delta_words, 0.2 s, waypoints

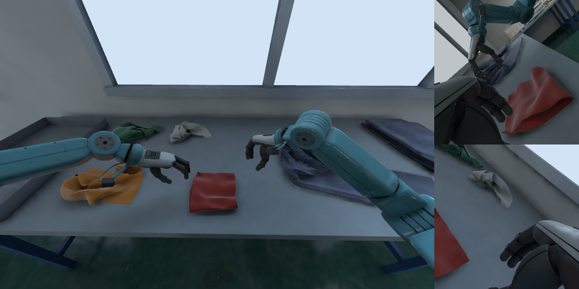R 130 375 354, -16 99 -6, -34 0 94, 42, tips 15 18 124, 21 75 125, 4 75 125. L -136 403 304, 31 95 5, -93 31 -17, 47, tips 15 -16 124, 21 -78 125, 4 -77 125. Base. Head 0 40. Camera 468, 0 64 77, 100 0 0

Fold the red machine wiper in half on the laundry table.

R right 0t500500500i500500500m500501500 L right 14 down 12 near 6 cw 2 tipright 2 close 3t500498500i500502500m500502500 B500500500
